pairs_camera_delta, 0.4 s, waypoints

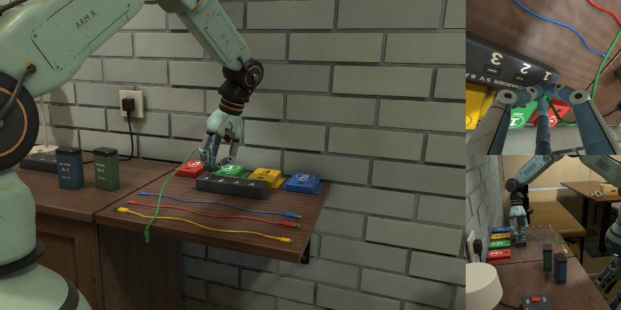R -53 26 1030, -30 89 33, -87 -40 28, 4, tips 0 -9 146, 9 6 147, -9 5 147. Base. Camera 1159, 1 -97 -26

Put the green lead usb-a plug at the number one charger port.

position x=+0 y=+1 z=+0 grip=-4 thumb thumb_x=+0 thumb_y=+1 thumb_z=+0 index index_x=-11 index_y=-2 index_z=-5 middle middle_x=+11 middle_y=-3 middle_z=-5 | base forward=-1 left=+0 turn_left=+0.0
